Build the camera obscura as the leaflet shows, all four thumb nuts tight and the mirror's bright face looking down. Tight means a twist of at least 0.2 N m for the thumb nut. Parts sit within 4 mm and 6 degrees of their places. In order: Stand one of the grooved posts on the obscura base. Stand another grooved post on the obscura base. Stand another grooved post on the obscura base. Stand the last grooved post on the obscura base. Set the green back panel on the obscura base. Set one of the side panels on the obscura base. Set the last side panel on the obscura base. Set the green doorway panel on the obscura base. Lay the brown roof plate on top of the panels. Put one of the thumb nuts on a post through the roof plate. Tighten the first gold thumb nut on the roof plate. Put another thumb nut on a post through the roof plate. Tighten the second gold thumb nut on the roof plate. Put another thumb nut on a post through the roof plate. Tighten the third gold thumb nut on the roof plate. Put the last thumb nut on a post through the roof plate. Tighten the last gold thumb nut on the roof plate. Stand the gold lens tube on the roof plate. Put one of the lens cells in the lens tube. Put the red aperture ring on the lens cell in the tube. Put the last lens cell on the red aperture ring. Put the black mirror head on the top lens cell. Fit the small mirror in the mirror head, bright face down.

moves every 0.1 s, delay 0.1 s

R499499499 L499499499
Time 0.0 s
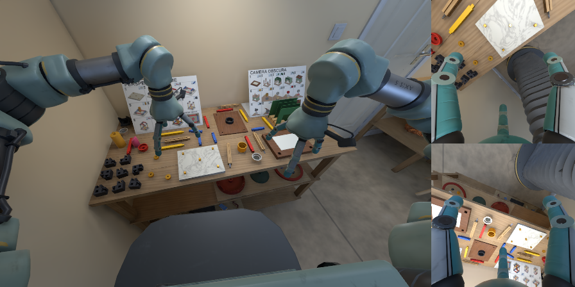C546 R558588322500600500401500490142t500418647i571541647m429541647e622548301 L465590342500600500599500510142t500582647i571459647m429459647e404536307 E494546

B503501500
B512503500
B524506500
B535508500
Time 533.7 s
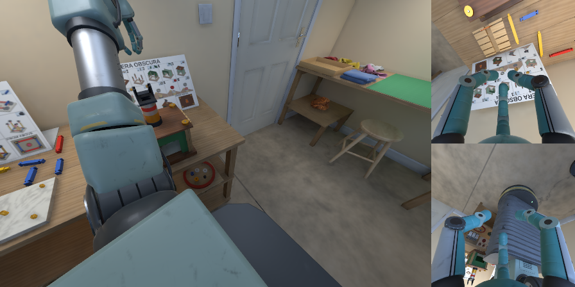C545 R630575199481596522423500436049t500467647i528516647m472516646e592507136 L423538412503599510421508439020t500518647i515491646m484491647e441504343 E550545

L513529503502541495500
L516531501502542495500
L518532499501542496500
L519533497501542496500
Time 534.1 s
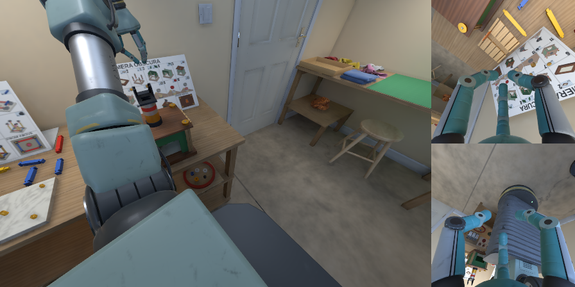C545 R630575199481596522423500436049t500467647i528516647m472516646e592507136 L427548413513599508403514479020t500518647i515491646m484491647e438505343 E550545

L520535494500542497500
L522536491500542498500
L523536489499542499500
L524537487499542500500
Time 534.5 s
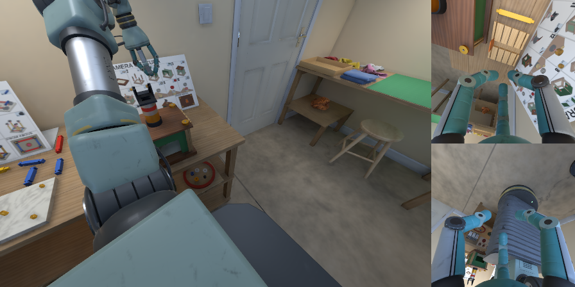C545 R630575199481596522423500436049t500467647i528516647m472516646e592507136 L434559412519598500405518526020t500518647i515491646m484491647e436507343 E550545

L524538486498541500500
L524541484497541501500
L523543483496540501500
L519542484497531501500
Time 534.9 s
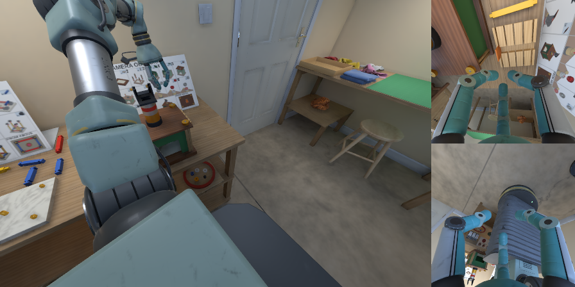C545 R630575199481596522423500436049t500467647i528516647m472516646e592507136 L441572408516598490427519565020t500518647i515491646m484491647e435508344 E550545

L515540486498521501500
L510536489
L507534490
L505532491
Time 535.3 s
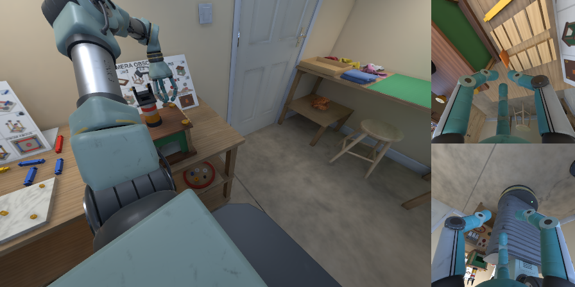C545 R630575199481596522423500436049t500467647i528516647m472516646e592507136 L447586403510598483449520583020t500518647i515491646m484491647e435511345 E550545

L505530491
L504524492
L503518494
L501510496
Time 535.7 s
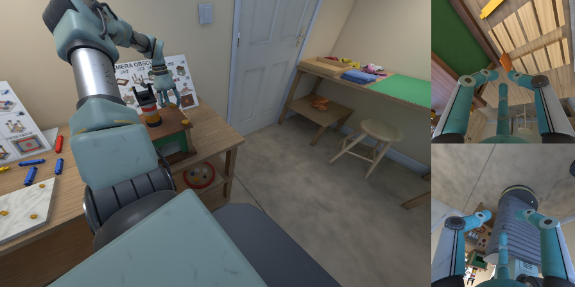C545 R630575199481596522423500436049t500467647i528516647m472516646e592507136 L448595401510598483449520584020t500518647i515491646m484491647e432513346 E550545

L501506497
hold
hold
hold
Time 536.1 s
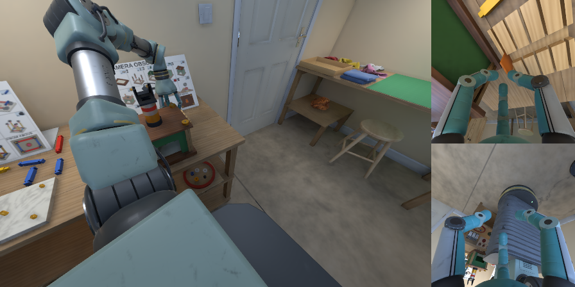C545 R630575199481596522423500436049t500467647i528516647m472516646e592507136 L449599400510598483449520584020t500518647i515491646m484491647e432514346 E550545

hold
L500503499
L500506498500501500500
L500510498
L500510498
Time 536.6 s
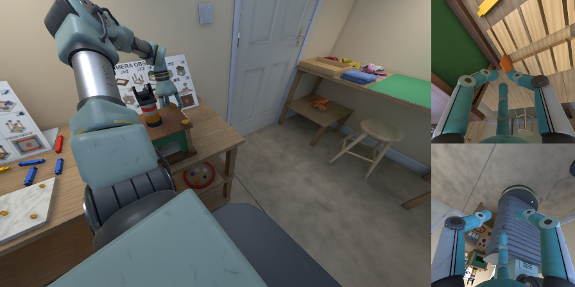C545 R630575199481596522423500436049t500467647i528516647m472516646e592507136 L449601400510598483449520584020t500518647i515491646m484491647e432515346 E550545

L499511499
L499511499
L499510499
L500508499
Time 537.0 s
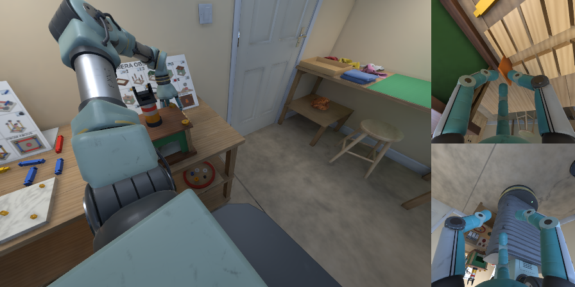C545 R630575199481596522423500436049t500467647i528516647m472516646e592507136 L449605400510598482450520584020t500518647i515491646m484491647e431517347 E550545

L500506499
hold
hold
hold
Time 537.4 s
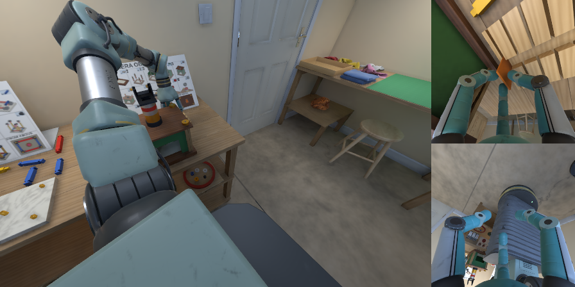C545 R630575199481596522423500436049t500467647i528516647m472516646e592507136 L449607400510598482450520584020t500518647i515491646m484491647e431518348 E550545

Lt500495500i497502501m504502500
Lt500494500m505503500
Lt500494500i496503500m505503500
Lt500494499i495503499m505503499
Lt500494499i495503499m506503499
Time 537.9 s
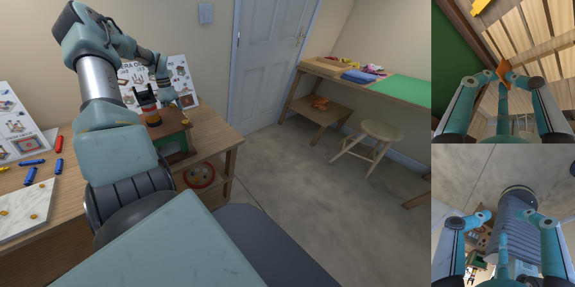C545 R630575199481596522423500436049t500467647i528516647m472516646e592507136 L449607400510598483450520584011t500513647i513493647m488493647e431518348 E550545

Lt500499499i495503499m501501499
Li495503499
Lt500500499i495504499
Li495504500
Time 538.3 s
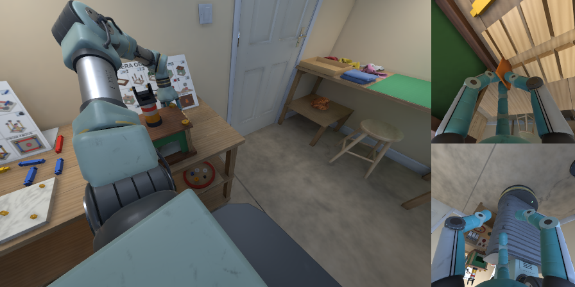C545 R630575199481596522423500436049t500467647i528516647m472516646e592507136 L449607400510598483450520584007t500512647i509494647m490494647e431518348 E550545

L500497499t500498499i498502499m501501499
L500495499t500494497i494504495m507504496
L500491499t500490495i489507492m511507494
L500489499t500488494i487508491m513508492
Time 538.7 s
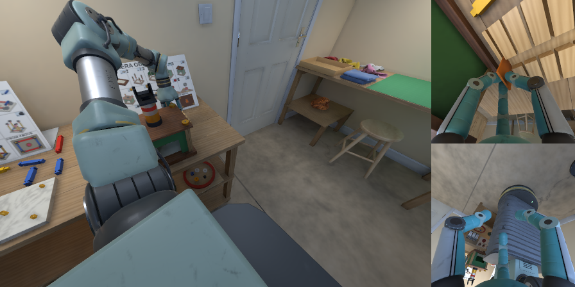C545 R630575199481596522423500436049t500467647i528516647m472516646e592507136 L449607400510598482450520584005t500512647i506495647m491495646e431518348 E550545

L500486498
L500485498
L500485498
L500487498
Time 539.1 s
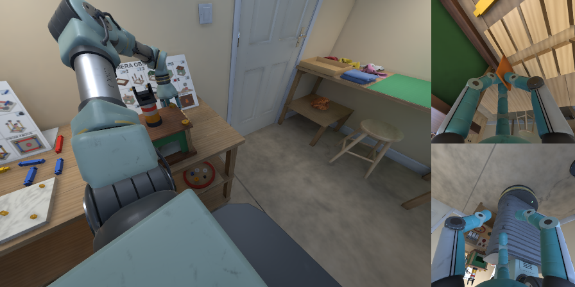C545 R630575199481596522423500436049t500467647i528516647m472516646e592507136 L449604400510598483450520584002t500511646i505495646m493495645e431516347 E550545

L499490499
L499493499
L499495499
hold
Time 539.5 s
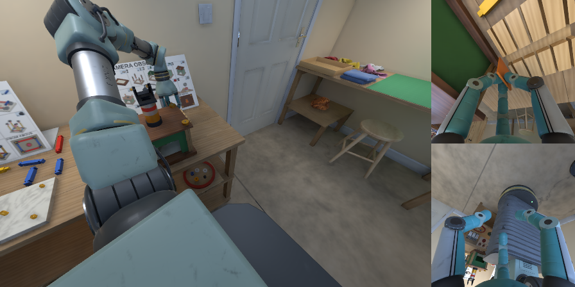C545 R630575199481596522423500436049t500467647i528516647m472516646e592507136 L449600400510598483450520584001t500511646i505496646m493496645e432514346 E550545

hold
hold
L498493501
L497487503
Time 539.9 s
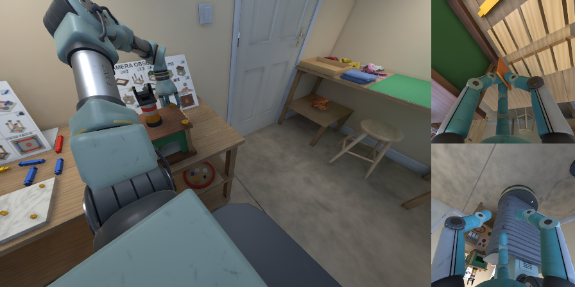C545 R630575199481596522423500436049t500467647i528516647m472516646e592507136 L449600400510598483450520584001t500511646i505496646m493496645e432514346 E550545

L495476507
L493468510
L491458514
L490454515
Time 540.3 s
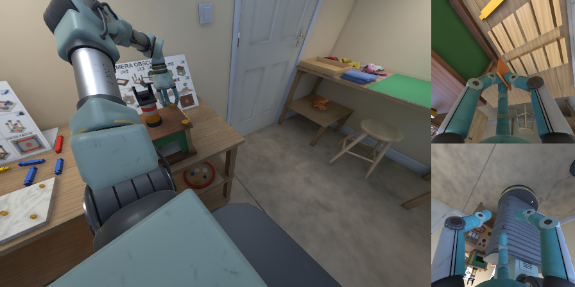C545 R630575199481596522423500436049t500467647i528516647m472516646e592507136 L448593402510598483450520584001t500511646i505496646m493496645e433513346 E550545

L491457514
L493466510
L496478506
hold
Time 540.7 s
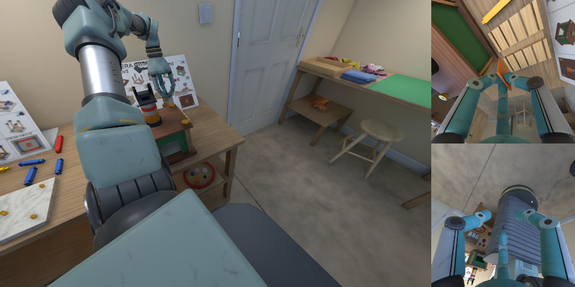C545 R630575199481596522423500436049t500467647i528516647m472516646e592507136 L445581406510598483450520584001t500511646i505496646m493496645e437512347 E550545

hold
hold
hold
Le497503501
Le489508500
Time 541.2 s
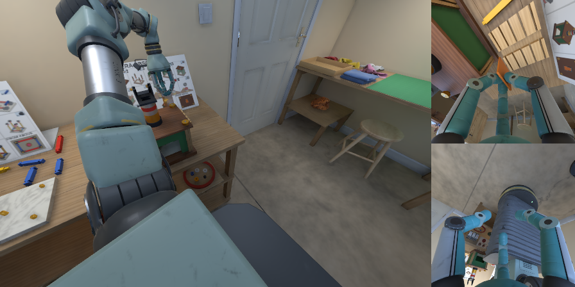C545 R630575199481596522423500436049t500467647i528516647m472516646e592507136 L445579407510598483450520584001t500511646i505496646m493496645e439512348 E550545

Le482514500
L499499498e479518500
Le480520501
Le482520502
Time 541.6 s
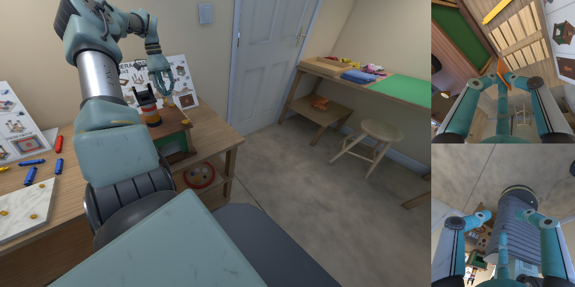C545 R630575199481596522423500436049t500467647i528516647m472516646e592507136 L445579407510598483450520584001t500511646i505496646m493496645e434515348 E550545

Le484521503
L500498499e486522504
Le488523504
Le490523505
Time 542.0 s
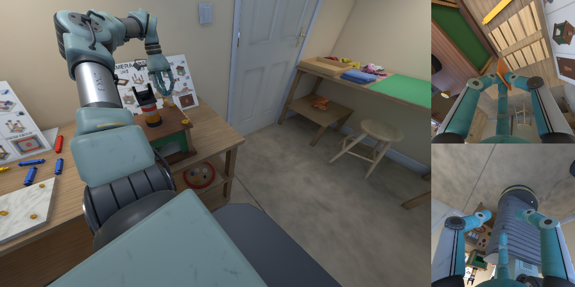C545 R630575199481596522423500436049t500467647i528516647m472516646e592507136 L445579407510598483450520584001t500511646i505496646m493496645e428522348 E550545

Le492522505
Le493523505
hold
Le498513503
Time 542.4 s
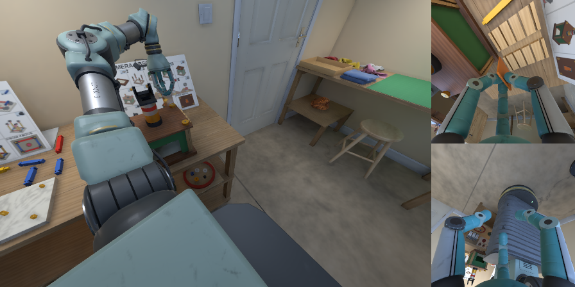C545 R630575199481596522423500436049t500467647i528516647m472516646e592507136 L445579407510598483450520584001t500511646i505496646m493496645e424529349 E550545

hold
hold
hold
hold
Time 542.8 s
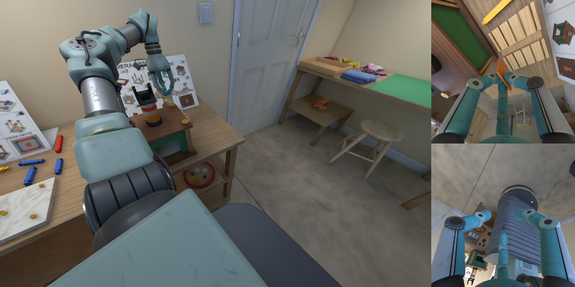C545 R630575199481596522423500436049t500467647i528516647m472516646e592507136 L445578407510598483450520584001t500511646i505496646m493496645e424532350 E550545

B499500501
B494496510
B483489526
B473481543
B469479548
